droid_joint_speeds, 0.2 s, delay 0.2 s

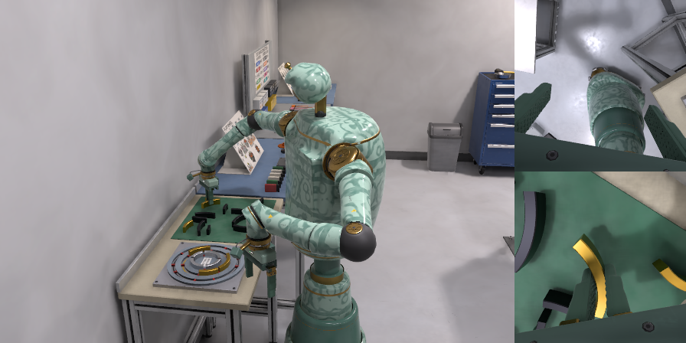R joints 69 81 -104 76 112 -61 -6, 332 -604 896, 1 -1 -100, 27 -96 1, 12. L joints 56 69 -65 129 108 -109 108, 337 296 1024, 0 0 -100, 27 -96 0, 110. Torso joints 435. Base. Camera 634 1437 1804, -24 -91 -35, -96 26 -3

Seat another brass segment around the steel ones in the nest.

[0.06, -0.05, 0.11, 0.53, -0.32, -0.20, 0.12, 1.00, 0.00, 0.01, 0.00, 0.01, 0.00, 0.01, 0.00, 0.00, 0.000, 0.000, 0.000, 0.00]
